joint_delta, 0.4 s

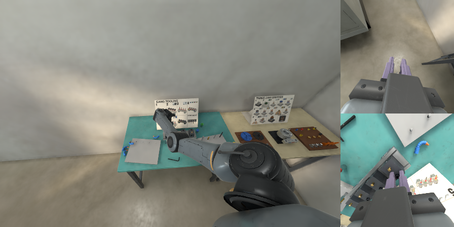R joints 45 14 51 39 68 -62 160, 464 -590 980, 0 0 -100, 100 -6 0, 14. L joints -2 4 -2 112 15 -72 -13, 531 294 1103, 60 11 -79, 3 -99 -12, 20. Torso joints 676. Base. Head -65 46. Camera 194 -73 1810, 29 -63 -72, -91 -42 0

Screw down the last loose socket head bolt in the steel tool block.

R491499485510496483473512 B500500500
